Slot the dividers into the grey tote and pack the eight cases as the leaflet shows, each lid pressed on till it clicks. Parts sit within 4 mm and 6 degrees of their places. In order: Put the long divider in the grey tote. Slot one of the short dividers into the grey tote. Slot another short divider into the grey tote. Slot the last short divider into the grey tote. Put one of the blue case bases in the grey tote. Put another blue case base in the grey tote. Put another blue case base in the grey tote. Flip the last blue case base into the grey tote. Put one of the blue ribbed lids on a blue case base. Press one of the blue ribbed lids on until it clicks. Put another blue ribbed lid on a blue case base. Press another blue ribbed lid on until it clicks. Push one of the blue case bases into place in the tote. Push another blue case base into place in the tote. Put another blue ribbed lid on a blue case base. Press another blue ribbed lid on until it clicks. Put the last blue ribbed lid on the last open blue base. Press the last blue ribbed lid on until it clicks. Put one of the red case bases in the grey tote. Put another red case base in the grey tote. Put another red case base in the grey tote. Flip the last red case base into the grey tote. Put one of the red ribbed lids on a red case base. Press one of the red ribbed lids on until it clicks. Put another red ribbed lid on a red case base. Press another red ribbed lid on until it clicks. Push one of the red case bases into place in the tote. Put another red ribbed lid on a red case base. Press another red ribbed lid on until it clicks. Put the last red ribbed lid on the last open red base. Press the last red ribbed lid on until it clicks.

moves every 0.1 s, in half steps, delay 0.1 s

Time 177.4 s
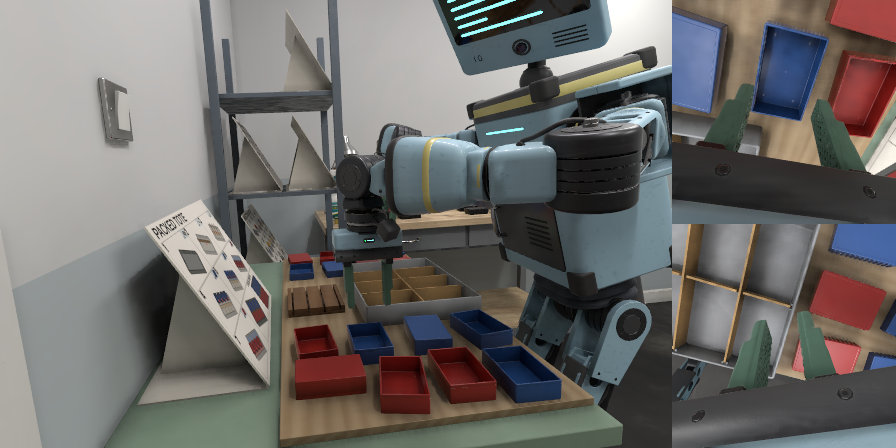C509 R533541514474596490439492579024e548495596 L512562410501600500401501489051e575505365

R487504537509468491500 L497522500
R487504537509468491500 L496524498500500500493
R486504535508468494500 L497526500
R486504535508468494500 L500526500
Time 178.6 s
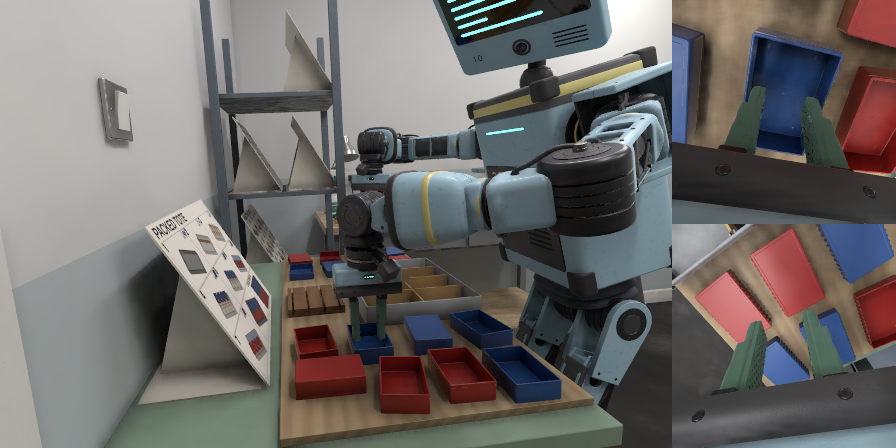C509 R525544539497600496401498517032e560493610 L511577410500600500401500489030e575511367

R492502523506482495500 L500514500
R495502514503488498500 L500508500
R498502507502494499500
hold
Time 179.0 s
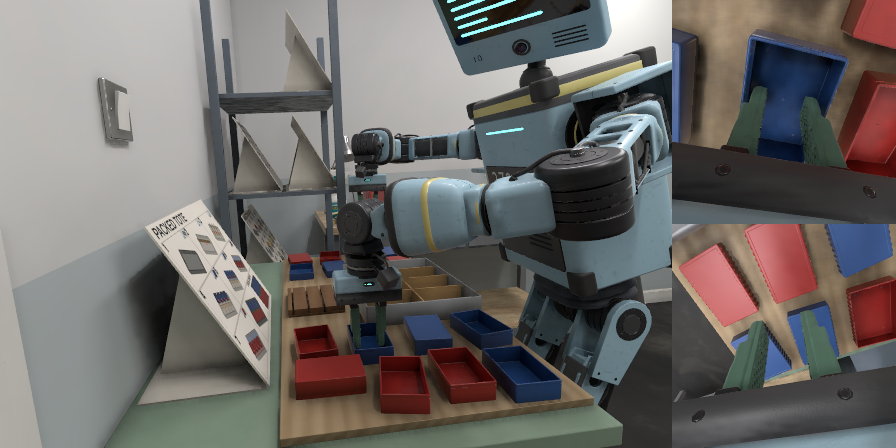C509 R523544543500600500400500505029e560493611 L511579410500600500401500489030e574512368

hold
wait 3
L500500500500500500514
hold
hold
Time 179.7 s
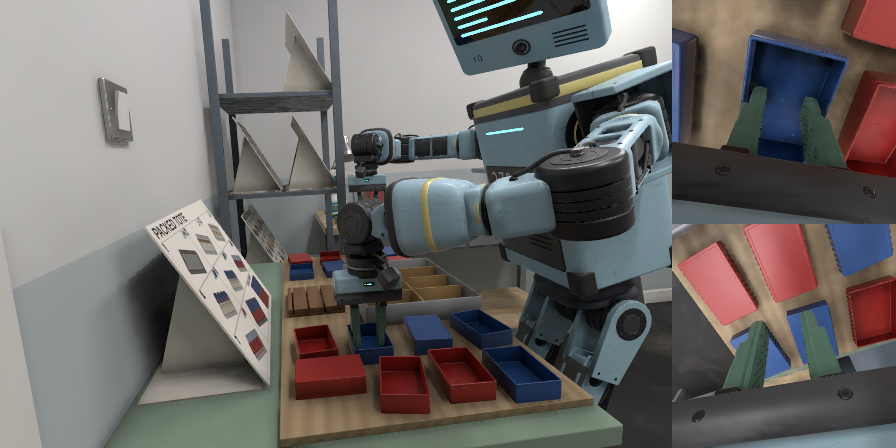C509 R523544543500600500400500505029e560493611 L511579410500600500401500489032e575512368

hold
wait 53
L500494500
L500484500
L500470500
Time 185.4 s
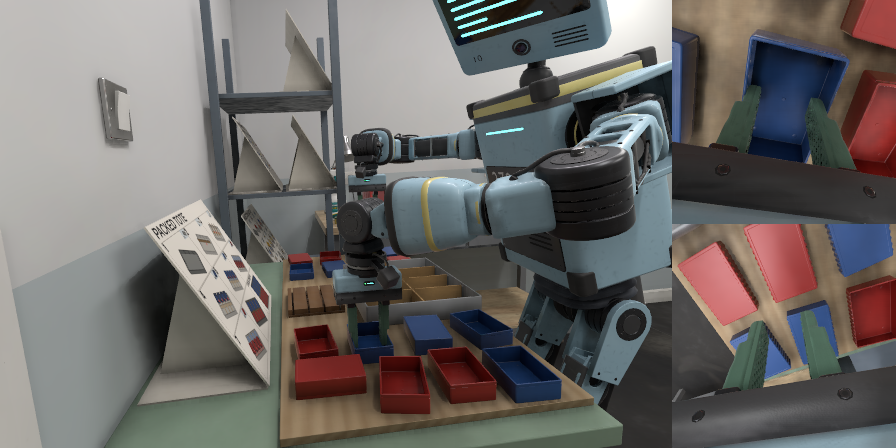C509 R523544543500600500400500505029e560493611 L511578410500600500401500489040e575512367

L500462500
L498456501
L500452503500502500500
L503458510500512500500
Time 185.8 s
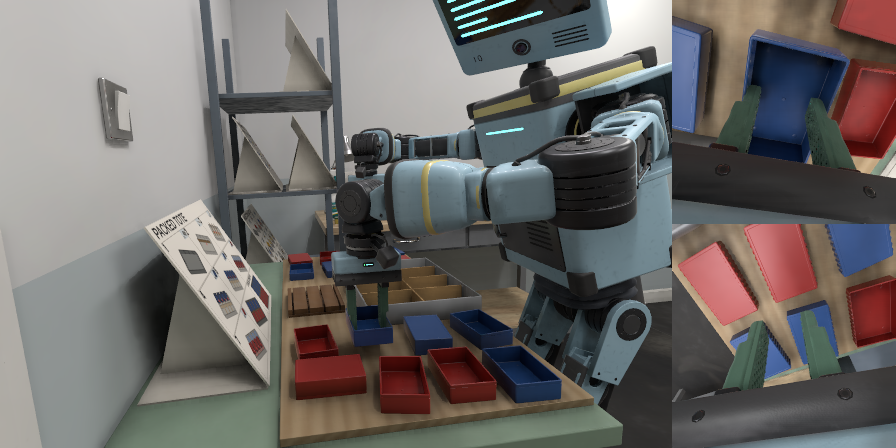C509 R523544543500600500400500505029e560493611 L511570410500600500401500490040e575509367

L507468517500522500500
L511484522499528498500
L510494525500532500500
L510498527500534500500
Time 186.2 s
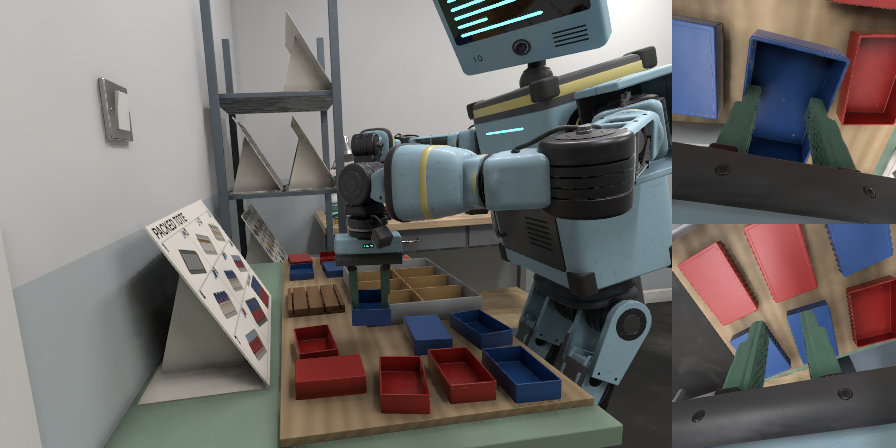C509 R523544543500600500400500505029e560493611 L513564414500600500400500507040e574506366

L512500526500534500500
L510500527500534500500
L510500527500532500500e492494506
L510500527500532500500
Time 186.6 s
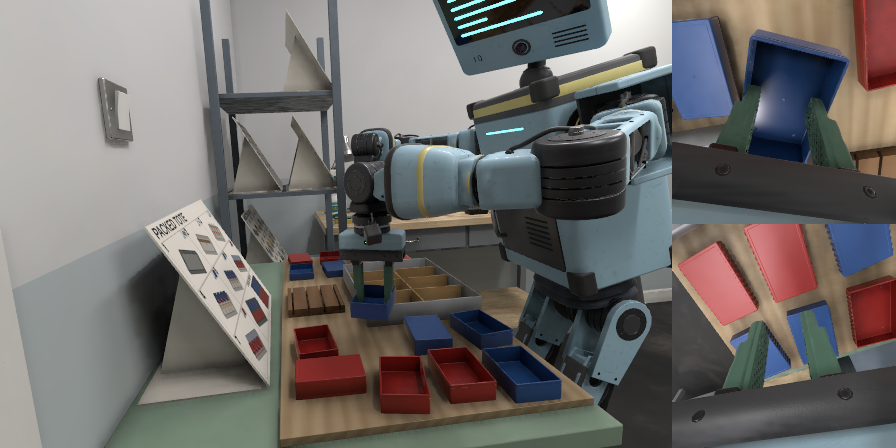C509 R523544543500600500400500505029e560493611 L515564420500600500405500532040e573507368

L512500526500534500500
L512500526500534500500
L510500525500534500500
L510500525502534499500
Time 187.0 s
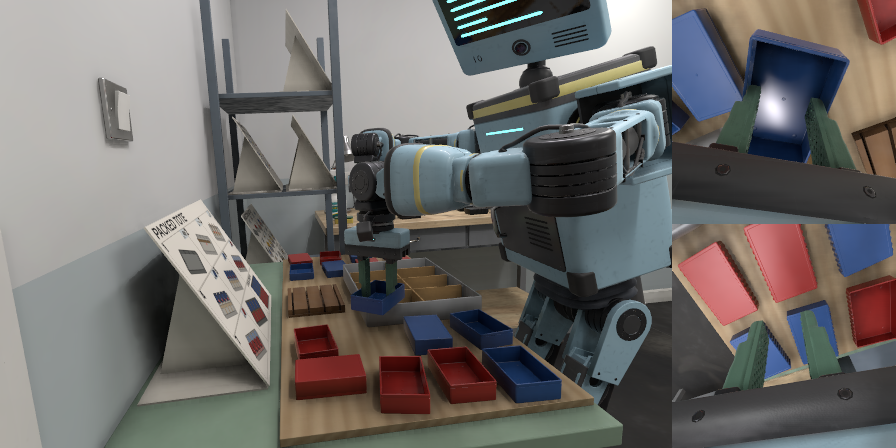C509 R523544543500600500400500505029e560493611 L517564425500600500417500555040e571506369

L510500525502532499500
L510500527500532500500
L510500527500534500500
L512500526500534500500
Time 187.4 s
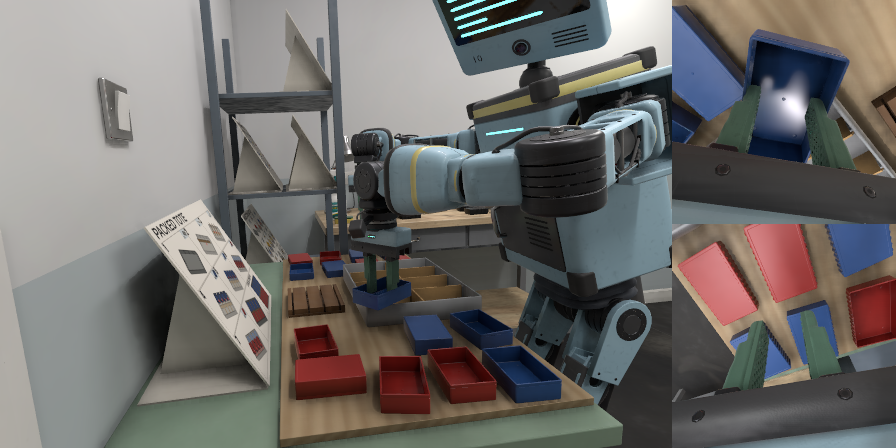C509 R523544543500600500400500505029e560493611 L520564431500600500433500575040e569506371

L512502526500534500500
L510500527500534500500
L510498527500532500500
L509498526500532500500
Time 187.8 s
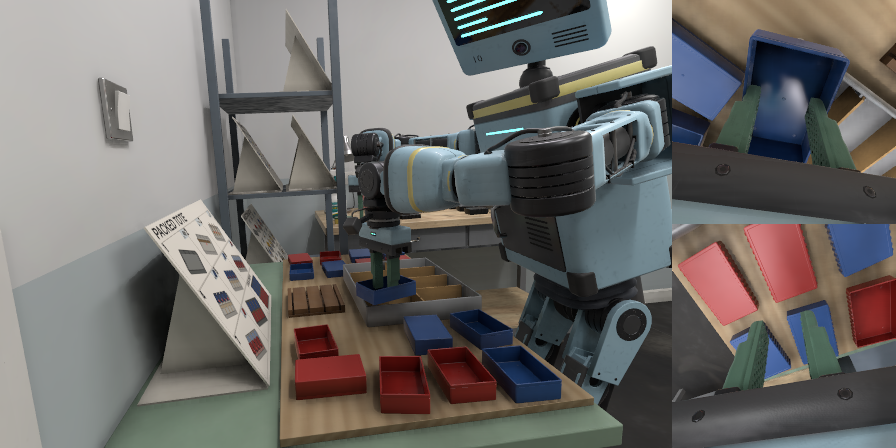C509 R523544543500600500400500505029e560493611 L522564437500600500455500589040e567506374

L509500526500534500500
L510502527500534500500
L510502527500532500500
L507508520500524500500
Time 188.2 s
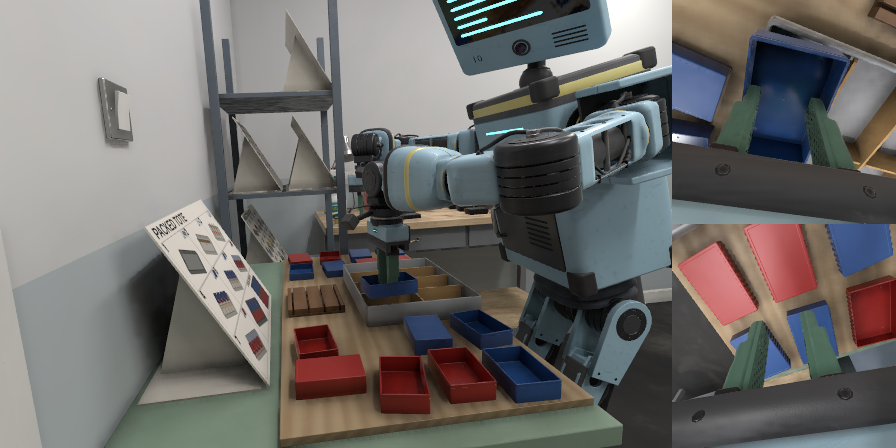C509 R523544543500600500400500505029e560493611 L524564443500600500482500598040e564507377

L504514509500512500500
L504514502499504498500
L500508500
L499504498500500500500
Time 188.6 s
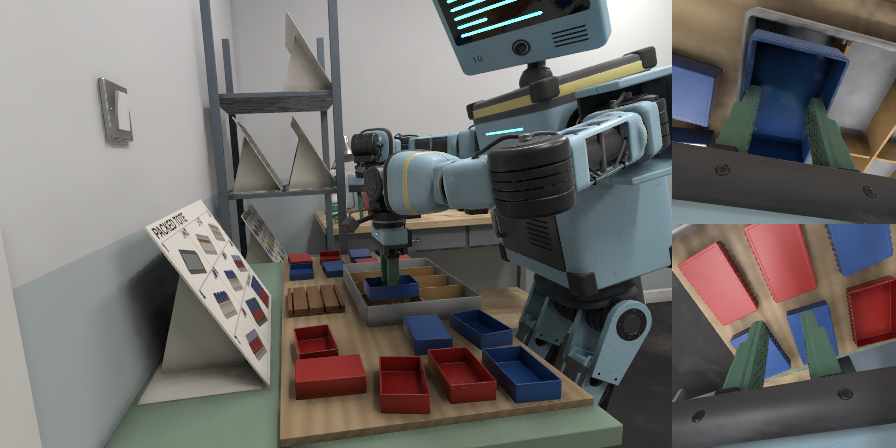C509 R523544543500600500400500505029e560493611 L525567445501600499488501599040e564508378

L500502500
hold
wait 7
L500506500
L501512502
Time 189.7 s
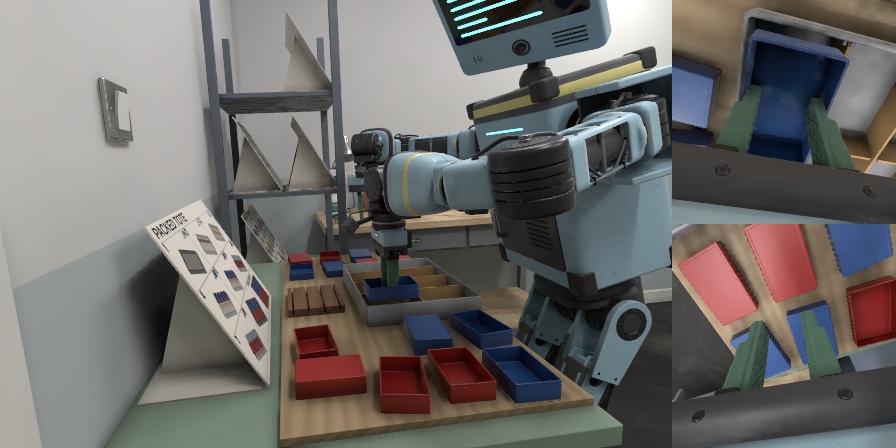C509 R523544543500600500400500505029e560493611 L525567445500600499488501599040e564508378

L501522502
L501530502
L503534500
L503532500501500502500
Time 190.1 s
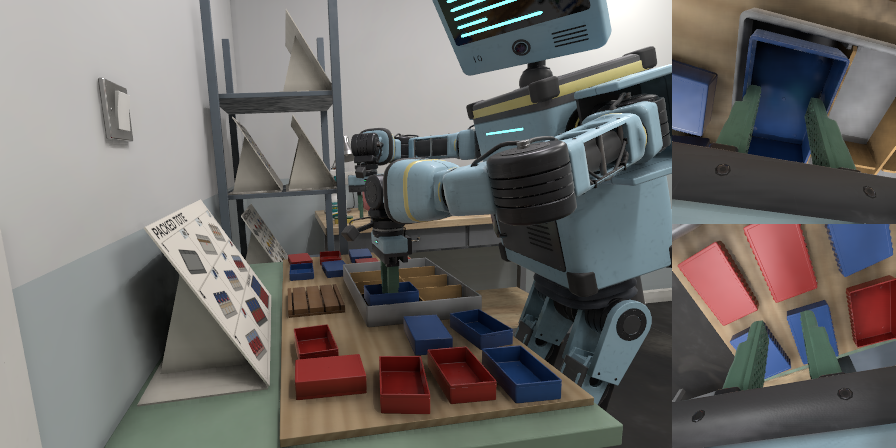C509 R523544543500600500400500505029e560493611 L525571445501600499487501599040e564510379

L501524502
L500516500
L499512498
L500510500
